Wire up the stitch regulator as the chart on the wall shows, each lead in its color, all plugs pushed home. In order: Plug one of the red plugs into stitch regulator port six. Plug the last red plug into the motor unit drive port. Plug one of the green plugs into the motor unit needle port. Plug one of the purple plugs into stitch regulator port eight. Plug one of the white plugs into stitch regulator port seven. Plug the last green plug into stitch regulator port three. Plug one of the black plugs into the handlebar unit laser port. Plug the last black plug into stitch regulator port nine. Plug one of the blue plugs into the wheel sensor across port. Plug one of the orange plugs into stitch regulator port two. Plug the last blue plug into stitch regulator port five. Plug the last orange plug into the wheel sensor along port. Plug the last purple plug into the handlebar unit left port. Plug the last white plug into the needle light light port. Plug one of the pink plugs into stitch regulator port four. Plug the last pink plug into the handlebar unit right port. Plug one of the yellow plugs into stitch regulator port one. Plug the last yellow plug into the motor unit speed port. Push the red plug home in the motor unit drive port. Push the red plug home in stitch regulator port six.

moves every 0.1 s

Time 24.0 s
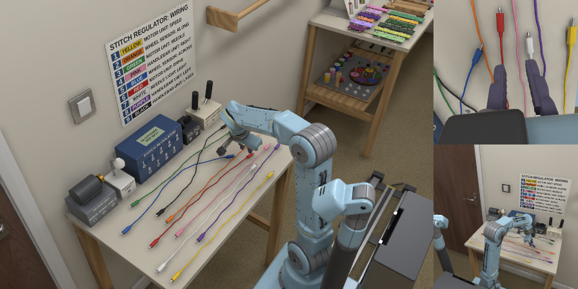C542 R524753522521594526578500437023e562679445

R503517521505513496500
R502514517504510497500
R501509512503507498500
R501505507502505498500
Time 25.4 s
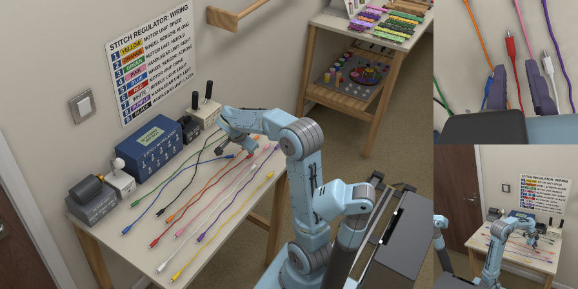C542 R526761530530591528568500426023e556682455

R502505501
R502505501
R501505502
R501505502
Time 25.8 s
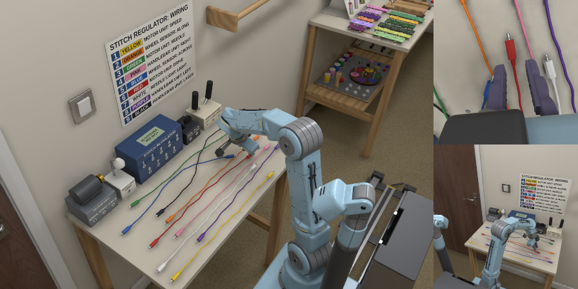C542 R527763530530591528568500426023e555683456

R502505501
R502505501
R501505501
R501505501500501500500
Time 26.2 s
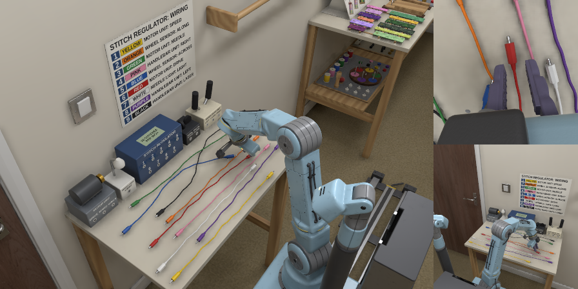C542 R528765531530591528568500426023e555683457

R502505501
R502505502
R502505502
R501505501
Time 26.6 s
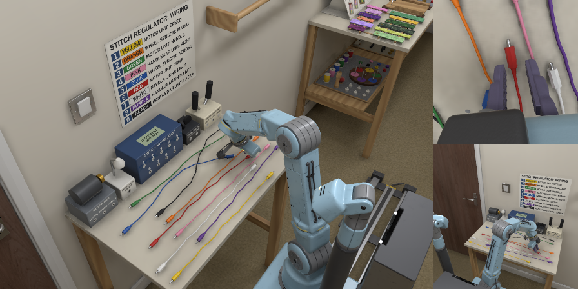C542 R529767532530591527567500426023e555683458

R501505501
R502505501
R502505501
R502505501
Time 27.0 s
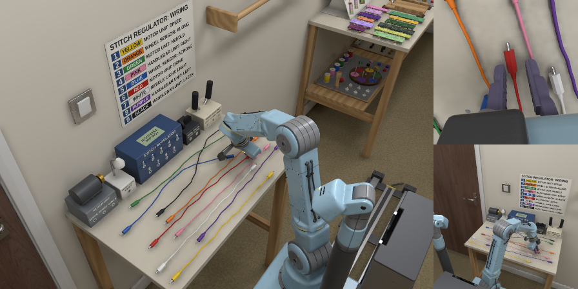C542 R529770532530591527567500426023e554684459

R502506502
R502505502
hold
R500500500
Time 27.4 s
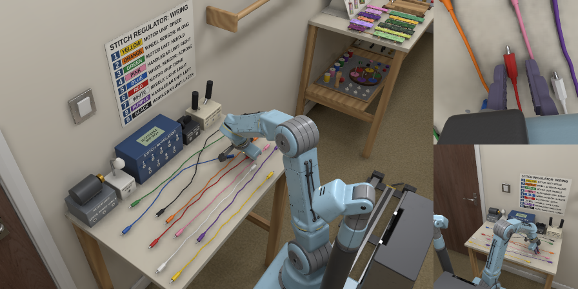C542 R530771532530591527567500426023e554684460

hold
hold
hold
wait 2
R500501501500500500494
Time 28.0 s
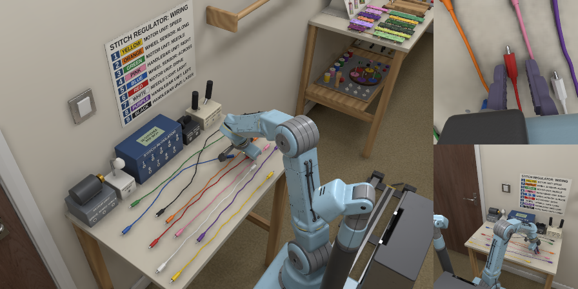C542 R530771532530591527567500426023e554684460

hold
hold
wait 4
R501501500
hold
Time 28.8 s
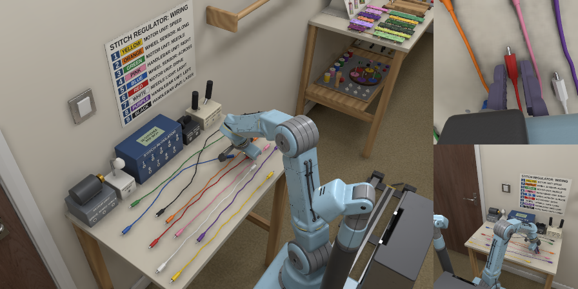C542 R530772533530591527567500426017e554684460

hold
R500501500
hold
hold
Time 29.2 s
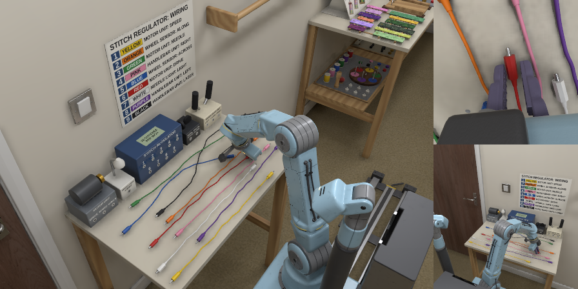C542 R530772533530591527567500426017e554684460

R500500499500500500483
hold
R500500500
hold
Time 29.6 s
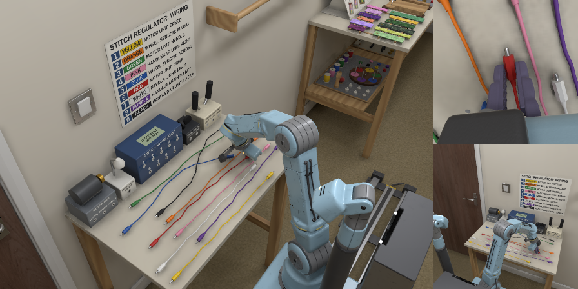C542 R530772532530591527567500426012e554684460

hold
hold
R500495500
R500489499500499500500
R497480497500498500500
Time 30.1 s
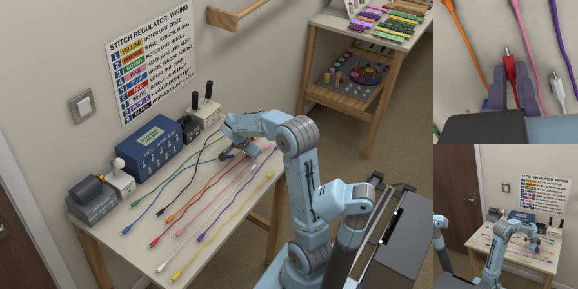C542 R530770532530591527567500426012e554684459

R493473496500496500500
R485475490500491500500
R477480485500485500500
R474487484500483500500
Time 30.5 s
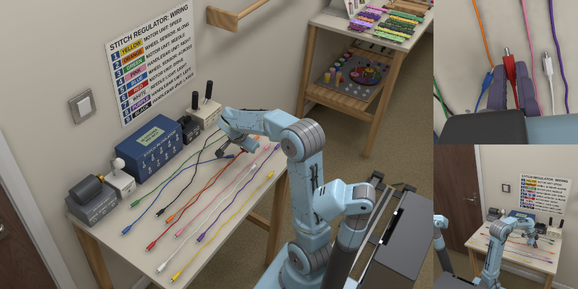C542 R524760528526591531577500436012e556682453

R474490484500482501500
R474493484500482501500
R475494485500483500500
R474496486500483500500
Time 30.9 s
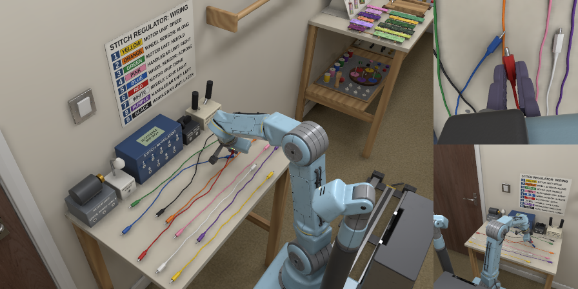C542 R512756522517591537591500458012e557681448

R473497486500482500500
R473497485500482500500
R473497485500482500500
R474498486500483501500
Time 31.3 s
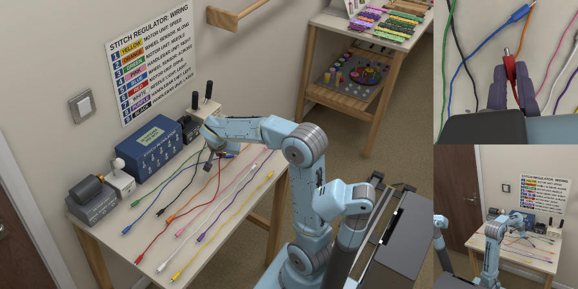C542 R500755516506591540599500485012e557680446

R474499486500483501500
R473500485500482500500
R473502486500483500500
R472503486500483500500
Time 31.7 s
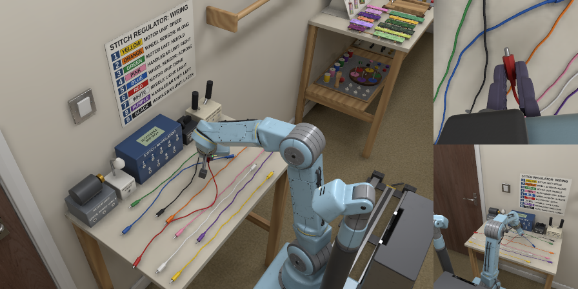C542 R488755510495591540599500511012e555681446

R473504485500482500500
R473504485500482500500
R474505486500483500500
R473507487500483500500
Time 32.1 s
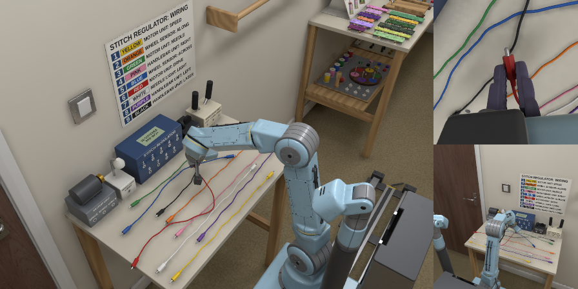C542 R476757503485591538593500537012e551682448

R472508487500482501500
R471508489500482501500
R470508491500483500500
R469510493500483500500
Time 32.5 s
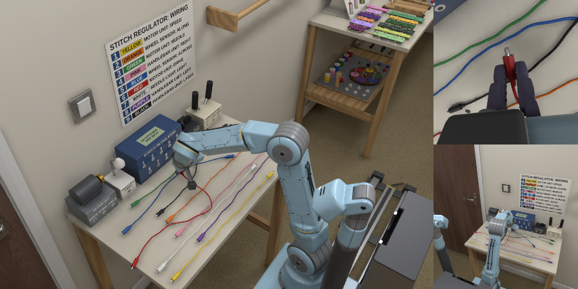C542 R463760499475591532579500561012e546684453

R468512495500483500500e483511521
R468512499500486501500
R471511503500489501500
R479508503500492500500
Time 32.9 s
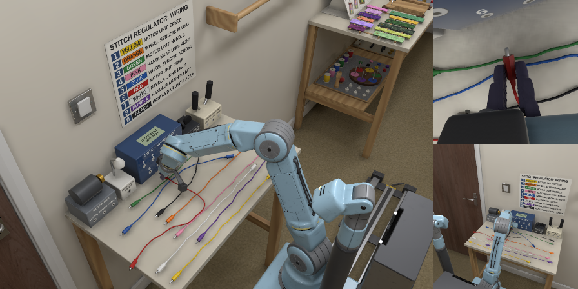C542 R450765498469591526564500577012e538689461

R487506503500495500500
R494502501
hold
hold
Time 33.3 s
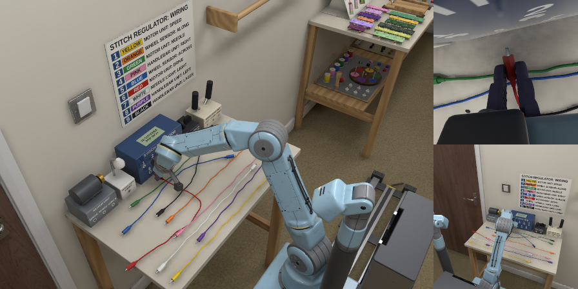C542 R446767499468591525561500579012e535691464

hold
hold
hold
hold
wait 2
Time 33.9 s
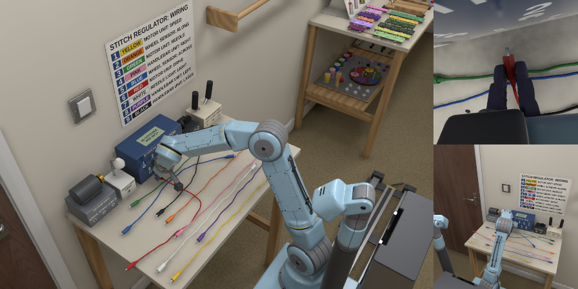C542 R446767499468591525561500579012e535691464

R497500501
R495500503
R495500504
R496499504
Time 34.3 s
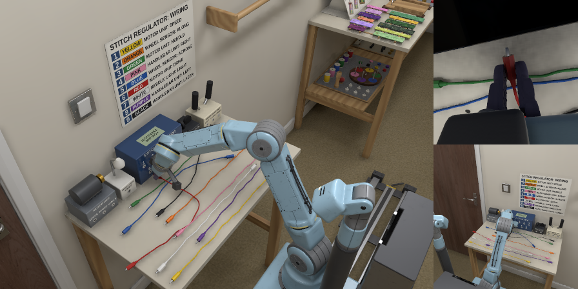C542 R444767500468591525561500579012e534692465

R496499503
R496500503
R496500502
R497500502
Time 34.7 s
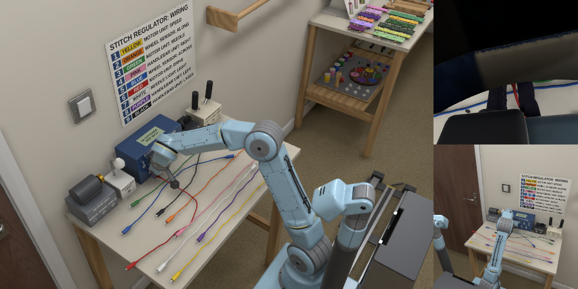C542 R442767501468591525561500579012e533693466

R498499502
R498499503
R497499503
R497499503
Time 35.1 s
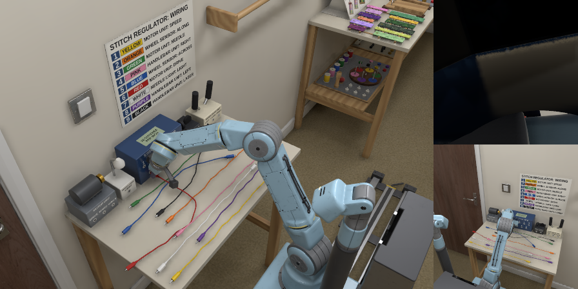C542 R442767502468592524561500579012e532694466

R497499504
hold
R500500500
R501500500
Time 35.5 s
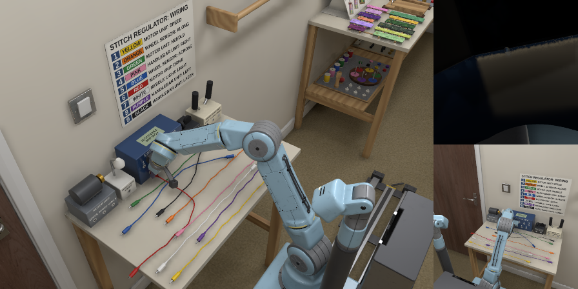C542 R441767502468591525561500579012e532694466

R501500500500500500500
hold
hold
hold
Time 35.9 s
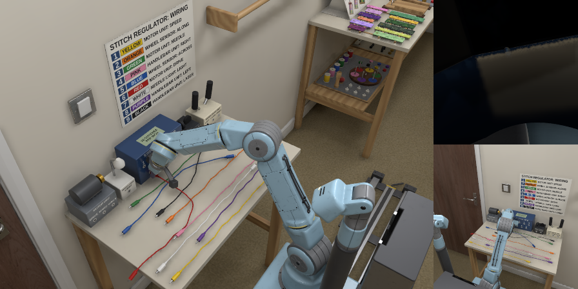C542 R441767502468591524561500580012e532694466

hold
hold
R500499501
R499499502
R498499503
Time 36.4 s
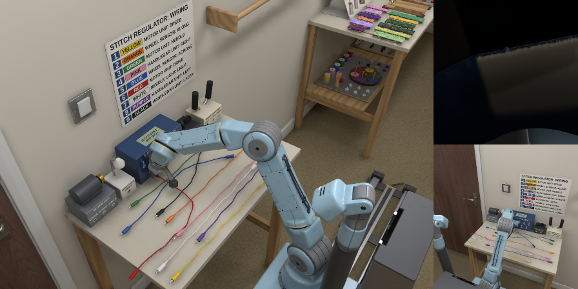C542 R441767502468592524561500579012e532694467

R497499504501500501500
R496500504
R496500505
hold
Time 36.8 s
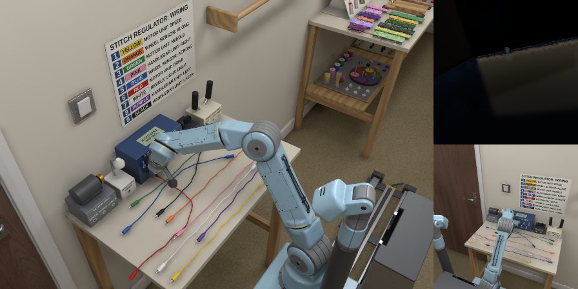C542 R441767503468592524561500579012e531694467

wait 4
R499500503
R500500502
R501500502
R501499501
hold
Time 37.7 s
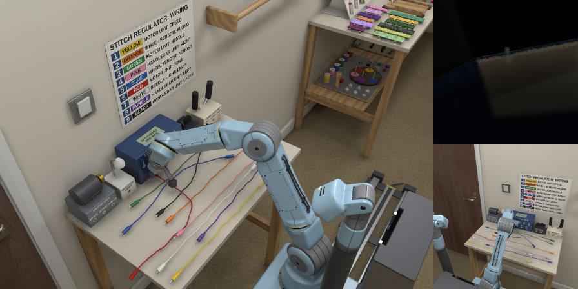C542 R441767503467591524560501580012e531694467

hold
hold
hold
hold
R502499501
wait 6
R500500500500500500500
hold
hold
hold
R501500500500500500514
R501500501500501500510
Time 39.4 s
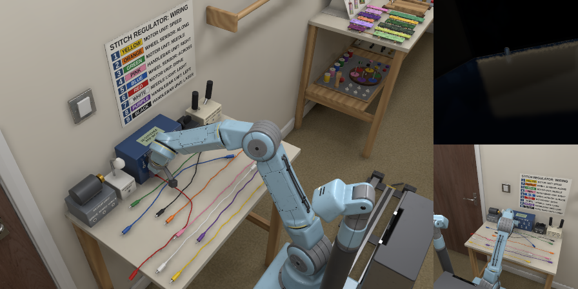C542 R441767503467591524560501580015e531694467

R501499501
hold
hold
R500500500
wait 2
R502495499
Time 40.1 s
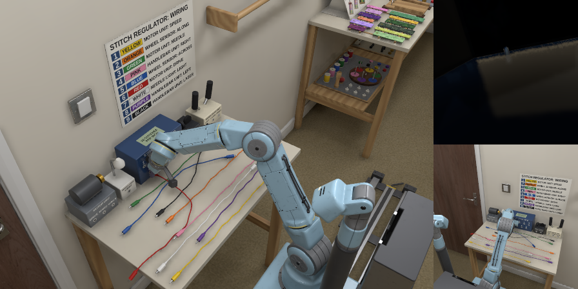C542 R441766503467591524561501579022e531694467

R504490497
R508482494501500499500
R511477491501499499500
R514474481500494498500
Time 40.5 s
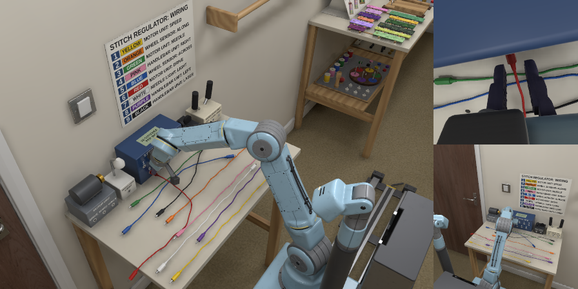C542 R444759500468591525561500580022e535691463

R513476472499490497500
R507482467499486497500
R502487466499484496500
R498492467498483495500
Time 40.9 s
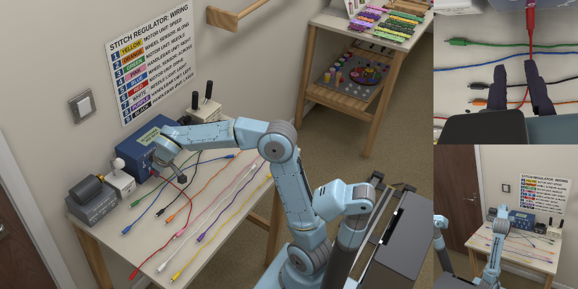C542 R447751487468593518544498590022e541687458

R495493466498482495500
R496495467498483496500
R497495466498483496500
R498497466499483496500
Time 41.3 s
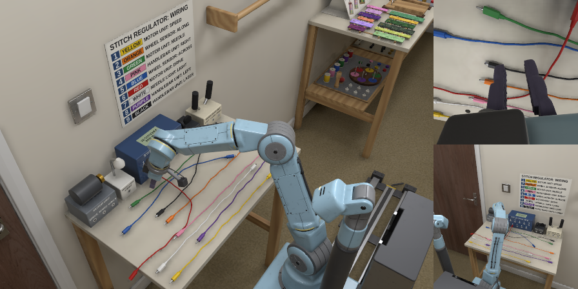C542 R446748472471596507519499598022e540687456

R499500466499483496500
R499501465499483496500
R499502463499483496500
R498503462500483496500
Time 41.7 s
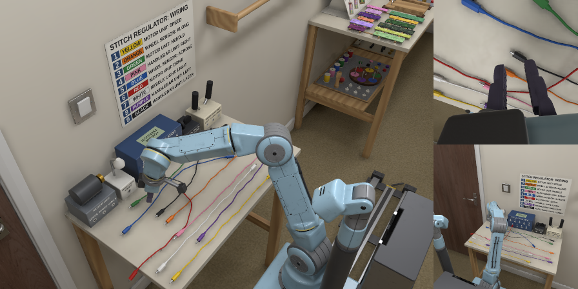C542 R445749456477597499493499600022e538687455

R497504463501483495500e487505500
R496505464501484495500
R496507464501483496500
R496509464502483496500
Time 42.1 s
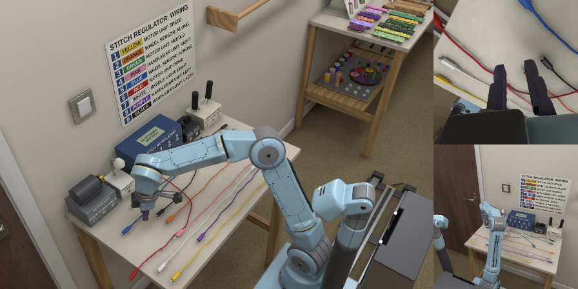C542 R443751440484599495467499595022e531690454

R496510464502483496500
R496511463502483496500
R496511464503484496500
R495513463503484495500
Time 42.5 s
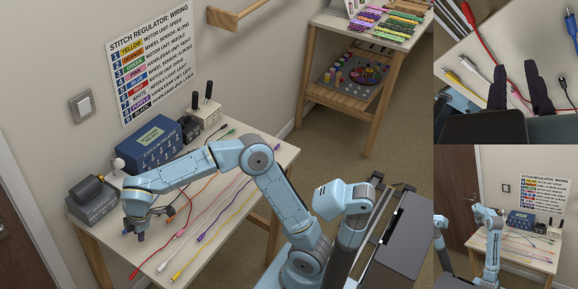C542 R441756424492600496444499583022e522693451

R495513464503484496500
R496513469503486497500
R497511474502488497500
R497508483501492498500
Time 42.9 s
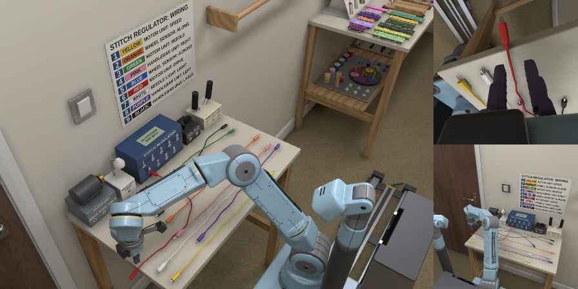C542 R439761410498600499428499569022e513698445

R497504490501495499500
R499502495
hold
hold
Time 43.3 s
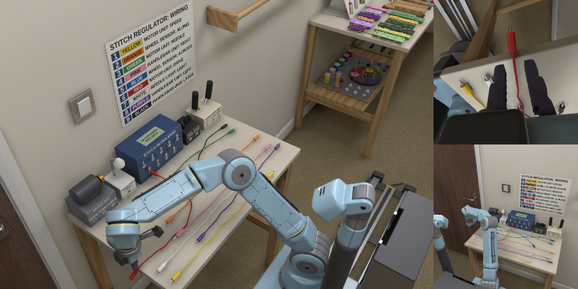C542 R438762408499600500425499566022e511700444

hold
R499501500501501499500
R498504499502502498500
R498508499503502497500
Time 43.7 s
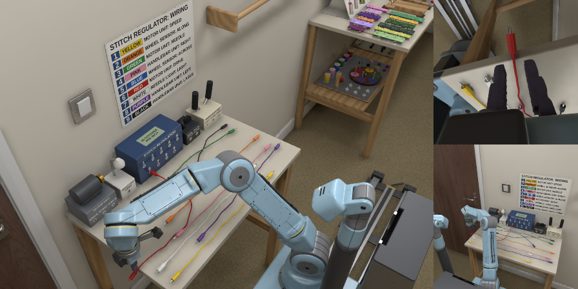C542 R438763407501600502426500567022e510700443

R498512500503503497500
R498517499503504497500
R498519499503503497500
R499518500e491508501
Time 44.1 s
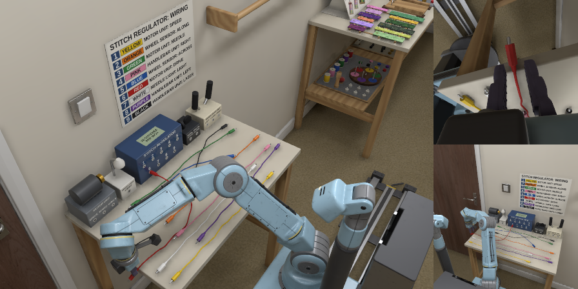C542 R437771407506600506429500570022e505704441

R500515501
R501510501
R501507501
hold
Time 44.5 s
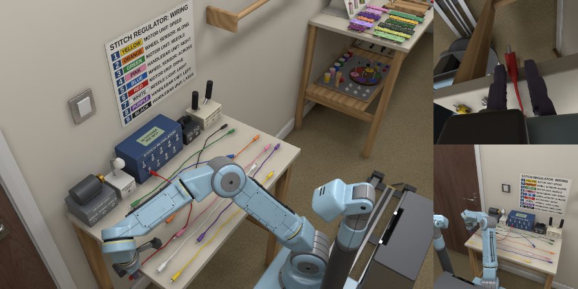C542 R437775408506600506429500570022e504705442

hold
hold
R500500500500500500478
hold
hold
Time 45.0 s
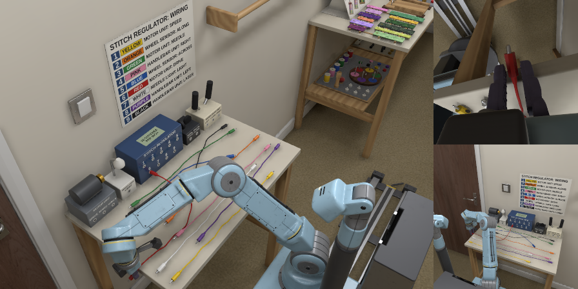C542 R437775408506600506429500570013e504705442

hold
hold
hold
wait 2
R500497500499501501500
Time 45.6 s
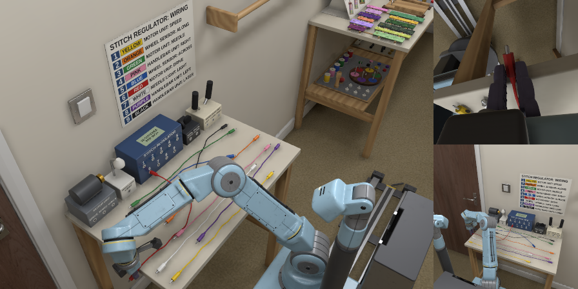C542 R437775408506600506429500570012e504705442

R500493499498501502500
R499488499496501504500
R498485500495501505500
R497479500493503507500
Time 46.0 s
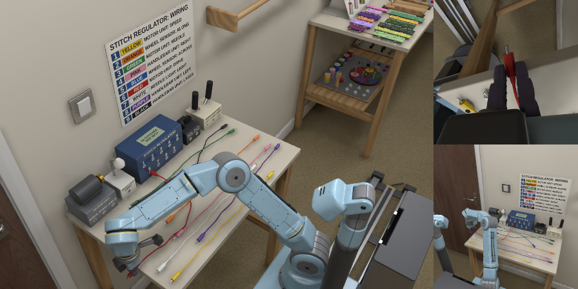C542 R436769408499600500430500572012e507703444

R495477501492505508500
R493480503492508509500
R491485505492510510500
R490490508494512509500
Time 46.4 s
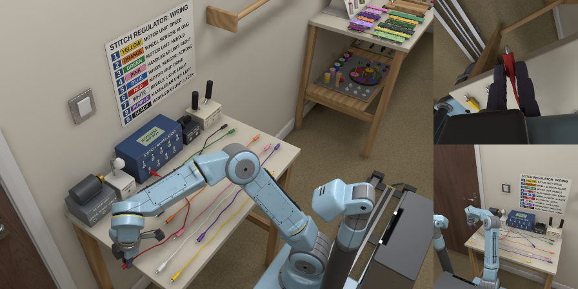C542 R433761409484598489440499580012e514698448

R488493511495514507500
R487496512496515506500
R487496515497516506500
R488497515497516506500e504498504
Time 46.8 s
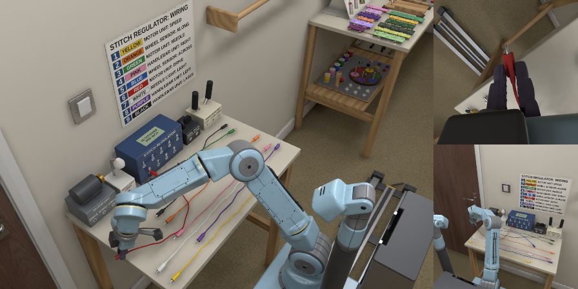C542 R428759415473596489461499592012e517696449

R488497516498516505500
R488498516498516504500
R488498515499516504500
R488500516499516503500
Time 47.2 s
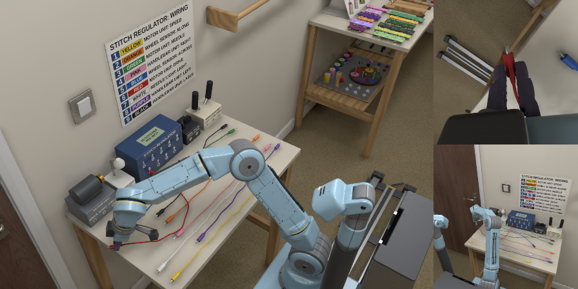C542 R423758422464593494484500599012e517696449

R490500515499516503500
R490501515500516502500
R492501515501517501500
R492503515501517501500
